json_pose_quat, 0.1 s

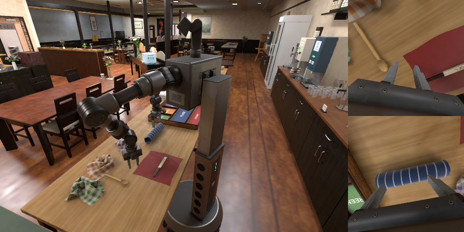R 395 17 119, 0 1 -100, -34 94 1, 110. L 173 438 75, -1 0 -100, -37 -93 0, 40. Base. Camera -557 909 841, 58 -68 -45, -76 -65 0
{"right": {"position": [0.395, 0.017, 0.119], "rotation": [0.000, -0.173, 0.985, 0.003], "gripper": 0.110}, "left": {"position": [0.173, 0.438, 0.075], "rotation": [0.000, -0.983, 0.186, 0.003], "gripper": 0.040}, "base": [0.000, 0.000, 0.000]}

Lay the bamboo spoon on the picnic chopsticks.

{"right": {"position": [0.394, 0.017, 0.118]}, "left": {"position": [0.186, 0.463, 0.074], "rotation": [0.000, -0.994, 0.112, 0.003]}, "base": [0.000, 0.000, 0.001]}
